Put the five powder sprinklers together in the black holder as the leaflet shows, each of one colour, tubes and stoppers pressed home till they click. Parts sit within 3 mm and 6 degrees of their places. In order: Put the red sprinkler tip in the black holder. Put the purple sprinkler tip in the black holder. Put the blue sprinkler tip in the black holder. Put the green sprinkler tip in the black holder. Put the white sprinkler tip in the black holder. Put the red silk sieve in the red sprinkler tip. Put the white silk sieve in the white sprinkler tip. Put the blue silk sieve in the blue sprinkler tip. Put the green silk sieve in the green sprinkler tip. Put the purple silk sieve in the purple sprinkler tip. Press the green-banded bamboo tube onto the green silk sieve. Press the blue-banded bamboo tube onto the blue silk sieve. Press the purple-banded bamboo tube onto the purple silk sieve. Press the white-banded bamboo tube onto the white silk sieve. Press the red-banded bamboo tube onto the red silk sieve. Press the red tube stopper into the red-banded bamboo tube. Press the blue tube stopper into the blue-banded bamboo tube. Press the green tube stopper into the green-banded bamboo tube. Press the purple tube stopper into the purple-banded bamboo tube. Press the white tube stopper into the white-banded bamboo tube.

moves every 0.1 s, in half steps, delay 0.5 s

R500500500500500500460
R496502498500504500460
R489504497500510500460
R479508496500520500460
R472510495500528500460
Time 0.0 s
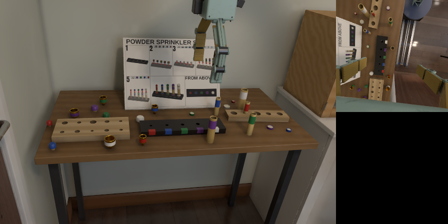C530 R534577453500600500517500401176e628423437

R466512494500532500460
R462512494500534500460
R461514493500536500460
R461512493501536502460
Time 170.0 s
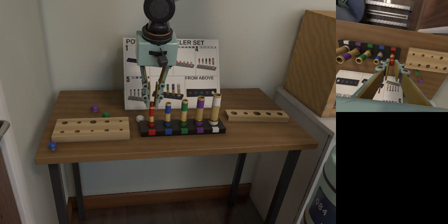C530 R493612468496598522401500483017e576445429

hold
hold
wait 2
R499486498
R499468498500500500505
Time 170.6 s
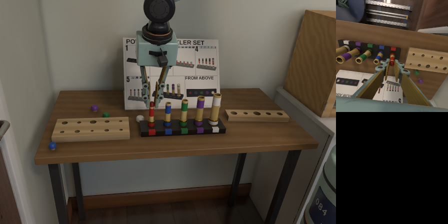C530 R493612468496597522401500483025e576445429

R487456494
R471458487497500499500
R448478477495500499500
R426502469495500499500
R411526462492500498500
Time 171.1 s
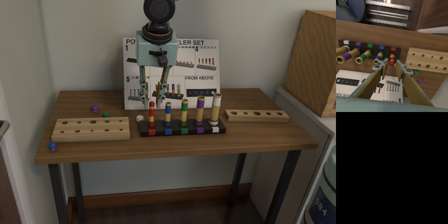C530 R493610467496597522401500483035e578444428

R406536457492500498500
R404536458491500501500
R402538455492498502500
R403538457492498502500
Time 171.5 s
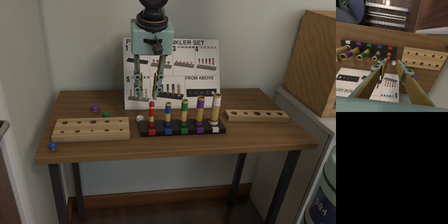C530 R485603464496598520401500483036e574446427

R403538457492500502500
R403540457492500502500
R401540458490500503500
R399540454490500503500
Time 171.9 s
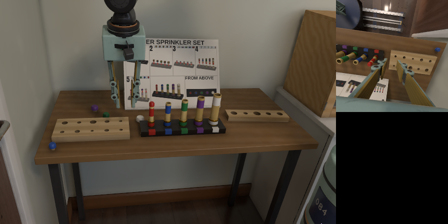C530 R466610455499599514401502483036e558457426

R399538454491500505500
R401538453491498505500
R406538457491498505500
R422534465493500504500
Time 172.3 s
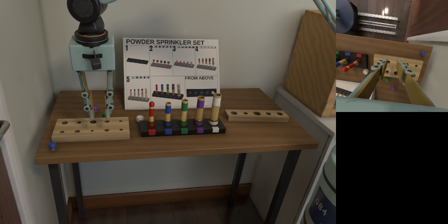C530 R446617447501600510401502483036e542472424

R440526472495500503500
R466516485496500505500
R485514495
R498506501
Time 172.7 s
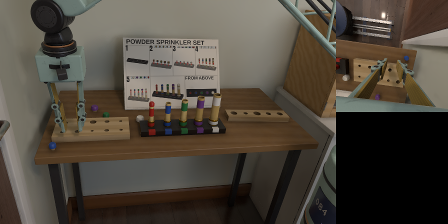C530 R426624437501600504402502483036e528489422

hold
hold
hold
R501516502
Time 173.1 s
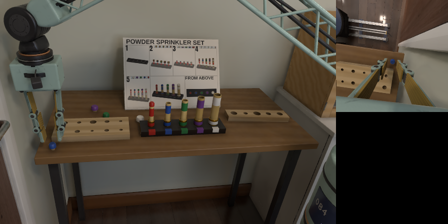C530 R415629432502600501402502483036e522498421

R500530504
R500536504
R499524503
R500512500
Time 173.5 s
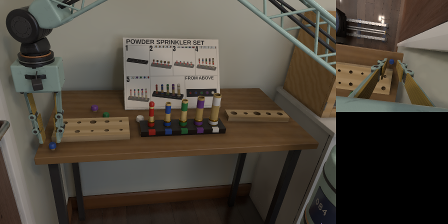C530 R415629432500600500402500483036e522497421

hold
hold
R500498500500500500463
hold
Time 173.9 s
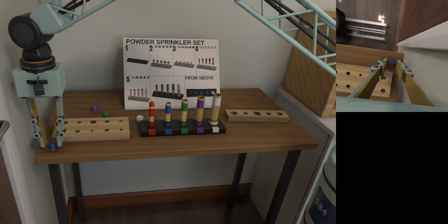C530 R415635433500600500402500483036e521500422

hold
hold
hold
hold
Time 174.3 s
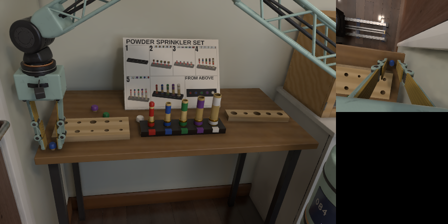C530 R415636433500600500402500483036e521500422

hold
hold
R505484501
R515470505
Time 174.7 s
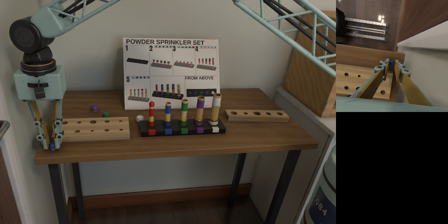C530 R415636433500600500402500483020e521500422

R538460517
R562466527
R582464533
R593462536
R596460542
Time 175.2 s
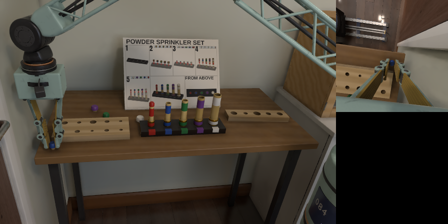C530 R416632433500600500402500483020e522497422

R596460542
R595460540
R594462538
R594462538
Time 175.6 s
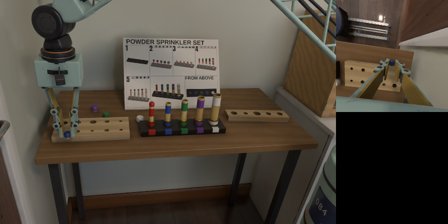C530 R432625440498600500402498483020e534481425

R593460541
R593460541
R592460539
R592460539
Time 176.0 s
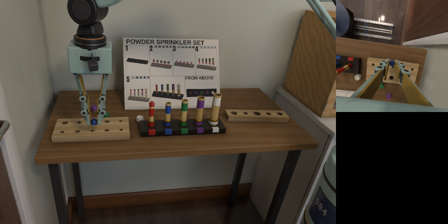C530 R452617448498600500402498483020e549466429

R592460539
R592460539
R592462539
R592464539
